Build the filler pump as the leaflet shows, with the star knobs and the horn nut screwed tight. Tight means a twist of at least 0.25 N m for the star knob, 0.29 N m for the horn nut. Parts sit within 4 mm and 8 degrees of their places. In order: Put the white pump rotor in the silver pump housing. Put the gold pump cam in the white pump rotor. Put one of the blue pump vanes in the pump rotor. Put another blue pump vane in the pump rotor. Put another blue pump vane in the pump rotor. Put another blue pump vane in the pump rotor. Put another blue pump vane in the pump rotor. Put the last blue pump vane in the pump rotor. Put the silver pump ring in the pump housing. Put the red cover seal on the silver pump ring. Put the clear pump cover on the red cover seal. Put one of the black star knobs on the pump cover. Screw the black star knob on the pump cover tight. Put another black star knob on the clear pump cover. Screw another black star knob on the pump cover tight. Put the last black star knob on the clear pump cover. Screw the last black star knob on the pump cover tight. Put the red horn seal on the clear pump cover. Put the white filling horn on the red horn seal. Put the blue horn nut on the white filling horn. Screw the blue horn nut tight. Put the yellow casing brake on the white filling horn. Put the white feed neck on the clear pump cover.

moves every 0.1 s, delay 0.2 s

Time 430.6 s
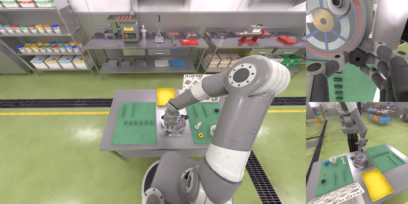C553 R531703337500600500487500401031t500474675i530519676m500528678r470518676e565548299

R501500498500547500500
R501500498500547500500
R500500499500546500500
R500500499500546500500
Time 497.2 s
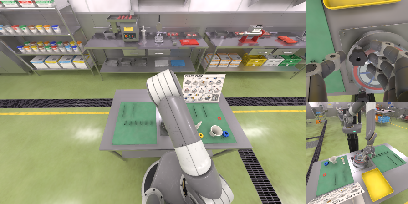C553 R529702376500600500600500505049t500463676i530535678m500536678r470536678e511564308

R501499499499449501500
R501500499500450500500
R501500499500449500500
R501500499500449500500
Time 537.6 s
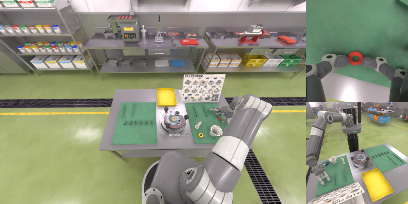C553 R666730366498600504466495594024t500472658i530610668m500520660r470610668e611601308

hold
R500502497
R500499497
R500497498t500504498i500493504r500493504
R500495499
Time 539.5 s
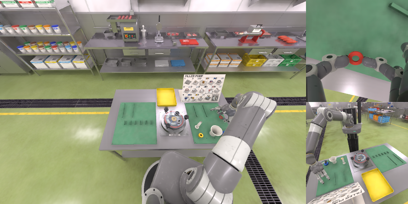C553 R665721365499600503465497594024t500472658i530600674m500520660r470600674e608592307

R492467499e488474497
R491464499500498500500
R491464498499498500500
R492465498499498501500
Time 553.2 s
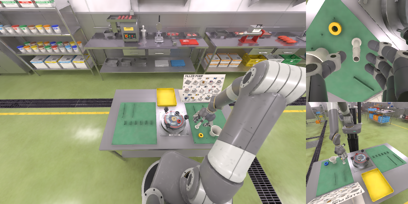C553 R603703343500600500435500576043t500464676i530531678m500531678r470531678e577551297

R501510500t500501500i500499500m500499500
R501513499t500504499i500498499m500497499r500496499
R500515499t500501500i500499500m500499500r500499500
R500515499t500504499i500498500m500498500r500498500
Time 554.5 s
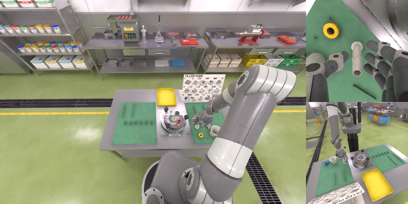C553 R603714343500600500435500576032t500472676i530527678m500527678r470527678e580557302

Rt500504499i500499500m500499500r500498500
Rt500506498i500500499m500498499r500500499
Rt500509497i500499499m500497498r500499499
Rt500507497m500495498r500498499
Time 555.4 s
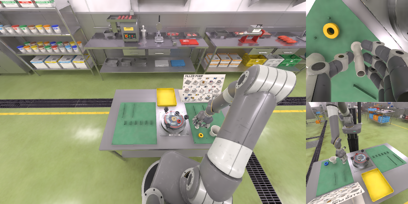C553 R603714343500600500435500576016t500482675i530516677m500522679r470515676e580557302

Rr500499500
R500499500
R501497500
R501494500
R500491500
R500489500
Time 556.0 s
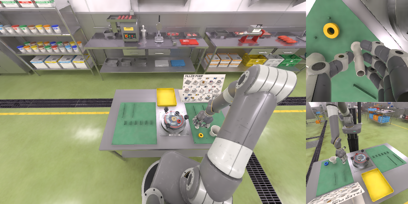C553 R603713343500600500435500576016t500482675i530515676m500522678r470514676e580556301

R500489500
R500491500
R500493500
R500495500
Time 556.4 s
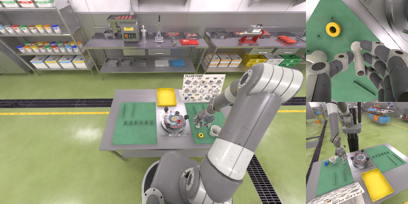C553 R603708343500600500435500576016t500482675i530515676m500522678r470514676e579554299

hold
hold
hold
R500493499
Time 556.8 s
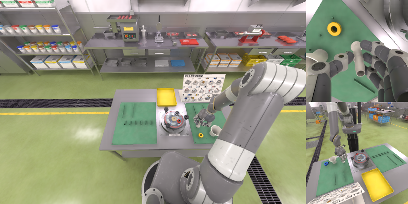C553 R603707343500600500435500576016t500482675i530515676m500522678r470514676e578553298

R499485499e493491492
R499478500501500501500
R498474500
R499471500502500501500
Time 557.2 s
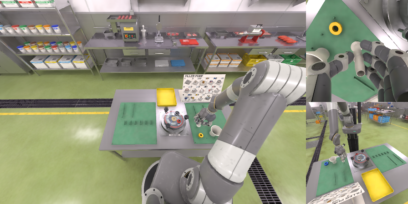C553 R603701343500600501435499576016t500482675i530515676m500522678r470514676e577549295

R498468500502500502500
R498467500502500502500
R497469500
R491474500501500501500
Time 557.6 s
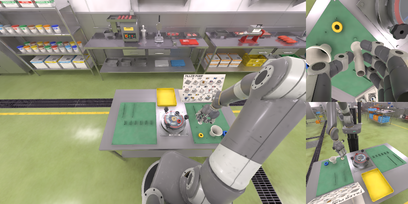C553 R602687343498600504435495576016t500482675i530515676m500522678r470514676e574541285

R483480501
R476488501500500501500
R471493501
R468497501
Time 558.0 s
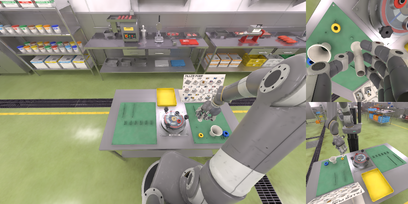C553 R596678343497600505435494576016t500482675i530515676m500522678r470514676e568537279

R467498500
R466498501
R466498502
R466498502
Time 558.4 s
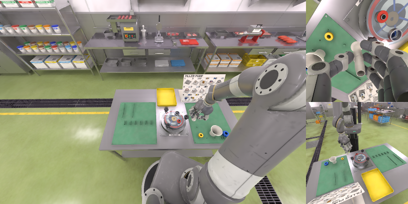C553 R581677343497600505435494576016t500482675i530515676m500522678r470514676e562535277

R466498502
R467499501
R470502501
R475506500
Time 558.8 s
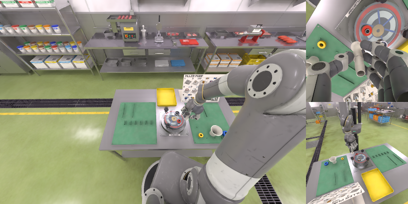C553 R566676344497600505435494576016t500482675i530515676m500522678r470514676e557533276

R480509500
R487512499m500489496
R494513498
R498508499
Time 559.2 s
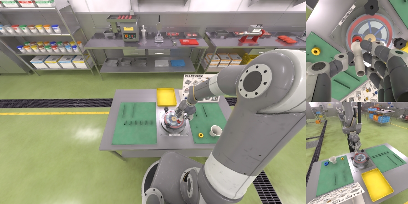C553 R557680344497600505435494576016t500482675i530515676m500522678r470514676e554534279

R500502500
hold
hold
R500500500
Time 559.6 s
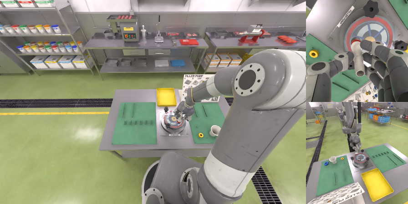C553 R556682344496600505435494576016t500482675i530515676m500521678r470514676e554535280

hold
R500501500
hold
R501502500
R501502500
R500502500
R500502500
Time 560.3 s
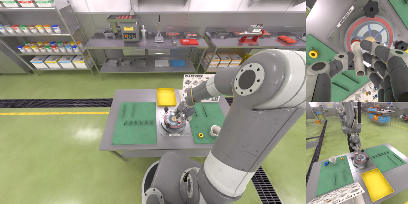C553 R557683344496600505435494576016t500482675i530515676m500521678r470514676e555535281

R500503500
R500503500
R500502500
R500501500
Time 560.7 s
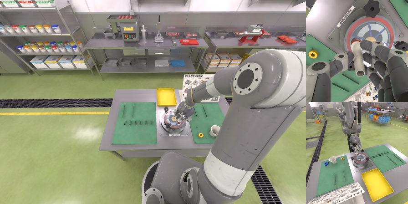C553 R557684344496600505435494576016t500482675i530515676m500521678r470514676e555536282

hold
R500501499
Re496499500
hold
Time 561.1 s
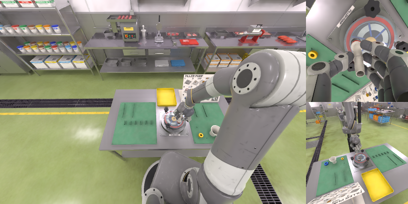C553 R557685344496600505435494576016t500482675i530515676m500521678r470514676e555536283

hold
hold
Rt500505498
hold
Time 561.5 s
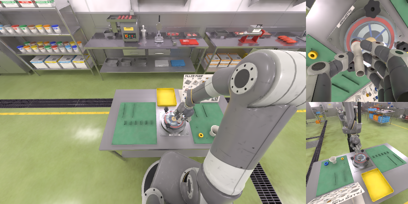C553 R557685344496600505435494576016t500482675i530515676m500521678r470514676e554536283

hold
hold
hold
hold
hold
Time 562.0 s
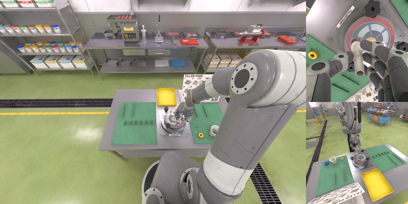C553 R557685344496600505435494576016t500481675i530515676m500521678r470514676e554536283

hold
hold
hold
hold
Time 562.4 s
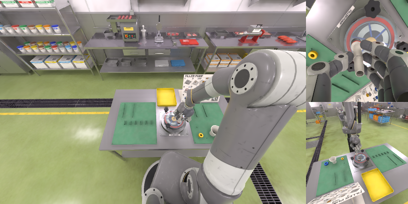C553 R557685344496600505435494576016t500481675i530515676m500521678r470514676e554536283

hold
hold
hold
hold
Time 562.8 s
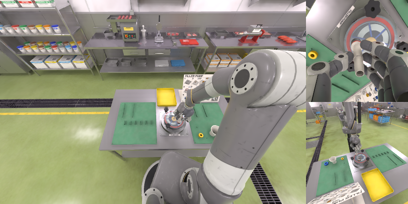C553 R557685344496600505435494576016t500481675i530515676m500521678r470514676e554536283

hold
hold
hold
hold
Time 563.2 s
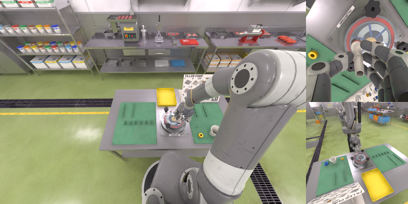C553 R557685344496600505435494576016t500481675i530515676m500521678r470514676e554536283

hold
hold
hold
hold
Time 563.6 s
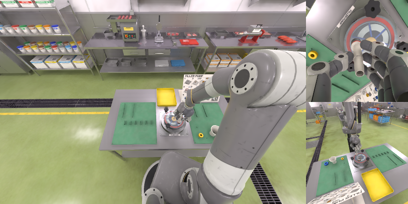C553 R557685344496600505435494576016t500481675i530515676m500521678r470514676e554536283

hold
hold
hold
hold
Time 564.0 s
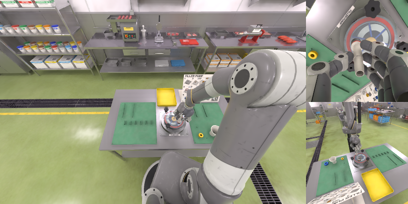C553 R557685344496600505435494576016t500481675i530515676m500521678r470514676e554536283

hold
hold
hold
hold
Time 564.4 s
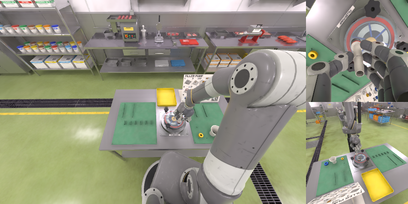C553 R557685344496600505435494576016t500481675i530515676m500521678r470514676e554536283

hold
hold
hold
hold
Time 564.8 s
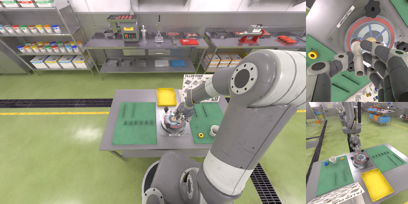C553 R557685344496600505435494576016t500481675i530515676m500521678r470514676e554536283

hold
hold
hold
hold
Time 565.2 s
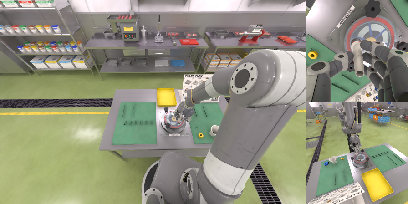C553 R557685344496600505435494576016t500481675i530515676m500521678r470514676e554536283

hold
hold
hold
hold
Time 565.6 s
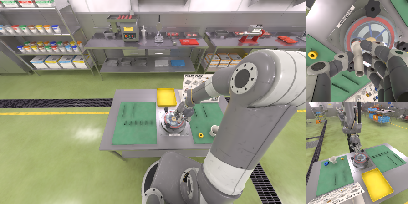C553 R557685344496600505435494576016t500481675i530515676m500521678r470514676e554536283

hold
hold
hold
hold
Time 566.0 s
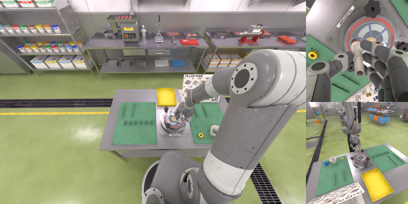C553 R557685344496600505435494576016t500481675i530515676m500521678r470514676e554536283

hold
hold
hold
hold
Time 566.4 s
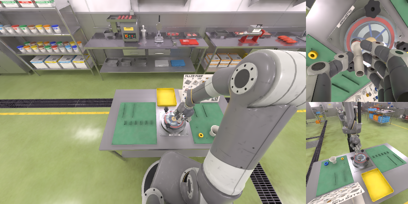C553 R557685344496600505435494576016t500481675i530515676m500521678r470514676e554536283

hold
hold
hold
hold
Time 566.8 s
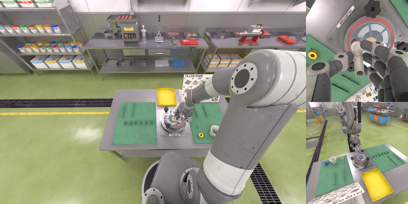C553 R557685344496600505435494576016t500481675i530515676m500521678r470514676e554536283

hold
hold
hold
hold
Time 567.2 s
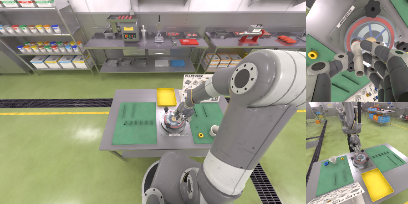C553 R557685344496600505435494576016t500481675i530515676m500521678r470514676e554536283

hold
hold
hold
hold
hold
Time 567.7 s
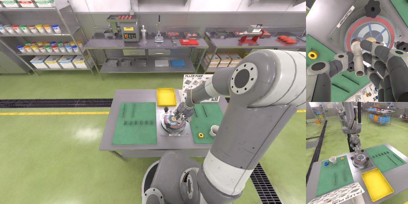C553 R557685344496600505435494576016t500481675i530515676m500521678r470514676e554536283

hold
hold
hold
hold
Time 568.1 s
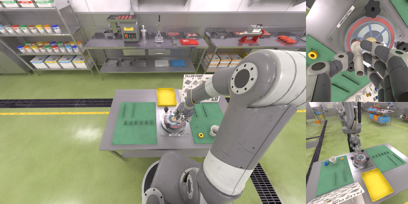C553 R557685344496600505435494576016t500481675i530515676m500521678r470514676e554536283

hold
hold
hold
hold
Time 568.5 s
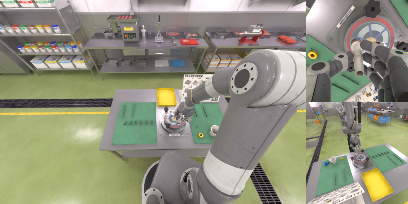C553 R557685344496600505435494576016t500481675i530515676m500521678r470514676e554536283

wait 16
R500501501
R500502501
R500503500
R500502500
R500502500
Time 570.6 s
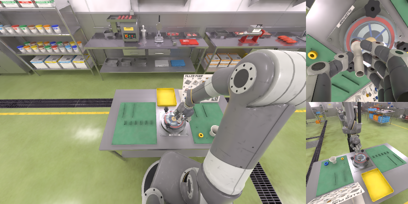C553 R557686344496600505435494576016t500481675i530515676m500521678r470514676e554536283

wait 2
R501502500t500504499m500492497
Rt500501500m500497499
Rt500499500i500501500m500501500r500501500
Rt500498500i500502500m500502500r500503500
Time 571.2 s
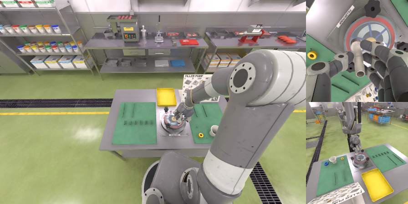C553 R557686344496600505435494576017t500481675i530515676m500522678r470514676e554537284

R500502500t500496500i500504500m500503500r500504500
Rt500495500i500505500m500504500r500505500
Rt500487500i500514501m500511500r500514501
Rt500488500m500508500r500514501
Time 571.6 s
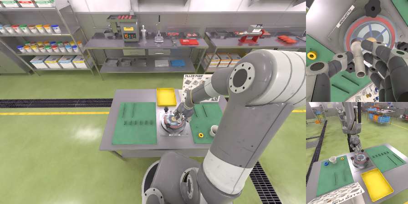C553 R557686344496600505435494576024t500478675i530518676m500525678r470518676e554537284

Ri500510501r500511501
Ri500505501m500501500
hold
hold
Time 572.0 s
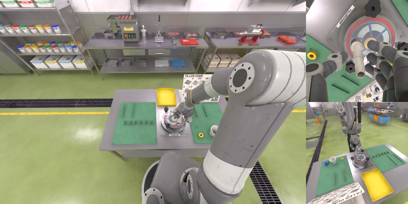C553 R557686344496600505435494576043t500466675i530532678m500533678r470531678e554537284

R500496500t500499500
R500491501499500499500
R499487501498500498500
R499484501498500498500
R499481501498500499500
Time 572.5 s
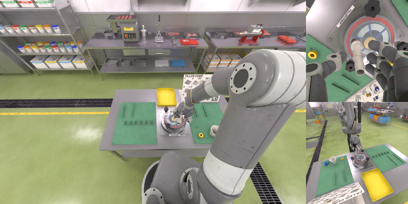C553 R556684345497600504435495576044t500466676i530532678m500533678r470532678e553536282

R499479500498501499500
R499477500498500499500
R499478500498500499500
R499479500
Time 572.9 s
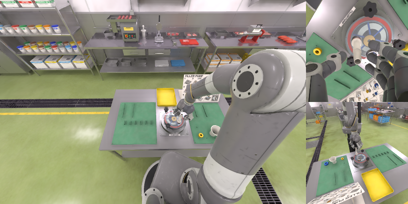C553 R556675345499600501436498577044t500465676i530532678m500533678r470532678e551533276

R500482500
R500485500
R500489500
hold
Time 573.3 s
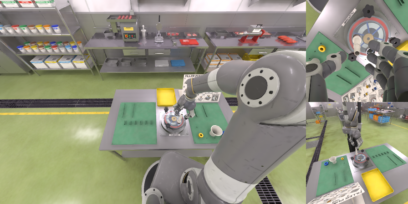C553 R556666345500600500436500577044t500465676i530532678m500533678r470532678e550531271

R500499500
hold
hold
R509500499t500495500i500505500m500504500r500505500
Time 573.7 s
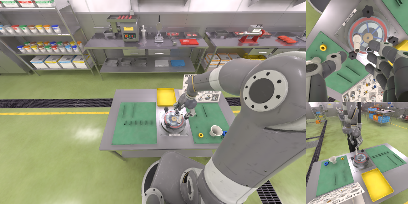C553 R556664345500600500436500577044t500465676i530532678m500533678r470532678e550530270

R518500497500502500500t500489500i500511500m500511500r500512500
R527501495500503500500
R533502493500503500500i500507500
R537502492500504500500
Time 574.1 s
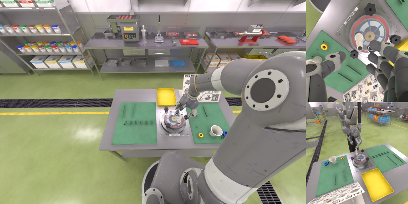C553 R561664344500600500437500578056t500459676i530539678m500539678r470539678e552530270

R540503491500505500500
R541506491500505500500
R540509492499505499500
R541512493499505499500
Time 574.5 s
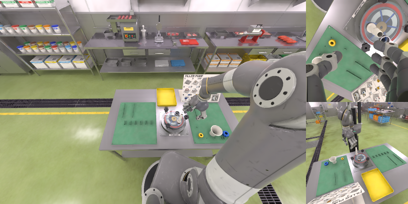C553 R578666340499600500442500582065t500455675i530543678m500543678r470543678e556531270

R542514493500505500500
R542514492501505500500
R541513493500505499500
R541512493500505499500
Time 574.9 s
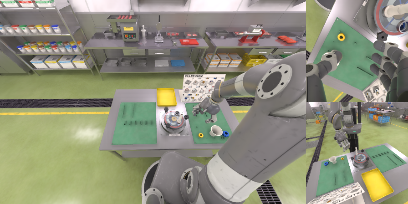C553 R596671336499600499449500586065t500455675i530543678m500543678r470543678e563534275

R541512493500505500500
R543512493500505500500
R543513493500505499500
R541513493501505499500
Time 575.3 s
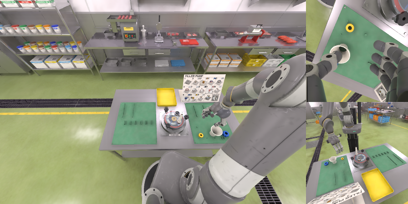C553 R614677333499600499455500589065t500455675i530543678m500543678r470543678e573538280

R540512493501505499500
R542512492500505499500
R543513492500505500500e522516510
R542513492500505500500
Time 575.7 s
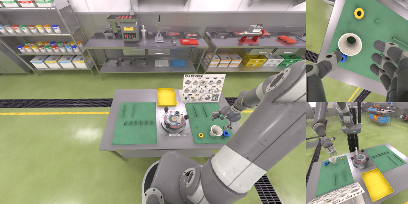C553 R633682330500600500462500593065t500455675i530543678m500543678r470543678e583544284

R541513493501505499500
R539514493501505499500
R535517493500505499500
R526525495
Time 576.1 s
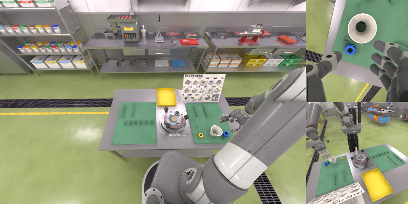C553 R651688326499600500469500595065t500455675i530543678m500543678r470543678e594552287

R515531498500502499500
R507534499
R502534500
R500529500
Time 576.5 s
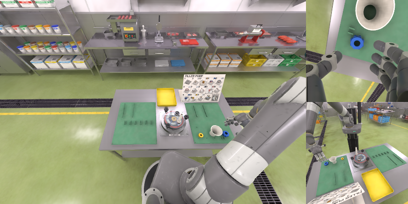C553 R661700325500600499474501597065t500455675i530543678m500543678r470543678e602562290

R500521501501500500500
R499510500
hold
R499500500
